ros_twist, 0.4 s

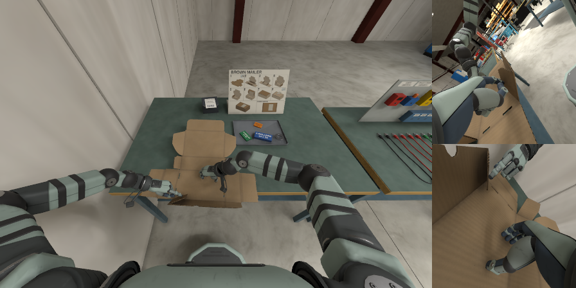R 466 37 875, 7 -2 -100, 32 95 1, 55, tips 12 6 105, 18 74 105, 3 74 105, -10 75 102. L 379 214 888, 0 -25 -97, -5 97 -25, 0, tips 28 -66 79, 24 -93 102, 5 -34 54, -8 -32 49. Base. Head 0 50. Camera 129 3 1558, 64 0 -77, 0 -100 0

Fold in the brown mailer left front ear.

right_twist: {linear: {x: 0.001, y: 0.000, z: 0.000}, angular: {x: 0.00, y: 0.00, z: 0.00}}
right_gripper: {position: 0.056}
right_thumb: {thumb_x: 0.000, thumb_y: 0.000, thumb_z: 0.000}
right_index: {index_x: 0.000, index_y: 0.000, index_z: 0.000}
right_middle: {middle_x: 0.000, middle_y: 0.000, middle_z: 0.000}
right_ring: {ring_x: 0.000, ring_y: 0.000, ring_z: 0.000}
left_twist: {linear: {x: 0.073, y: 0.025, z: 0.068}, angular: {x: 0.02, y: 0.00, z: 0.20}}
left_gripper: {position: 0.000}
left_thumb: {thumb_x: 0.000, thumb_y: 0.000, thumb_z: 0.000}
left_index: {index_x: 0.000, index_y: 0.000, index_z: 0.000}
left_middle: {middle_x: 0.000, middle_y: 0.000, middle_z: 0.000}
left_ring: {ring_x: 0.000, ring_y: 0.000, ring_z: 0.000}
cmd_vel: {linear: {x: 0.000, y: 0.000}, angular: {z: 0.000}}
head: {pan: 0.00, tilt: 0.00}
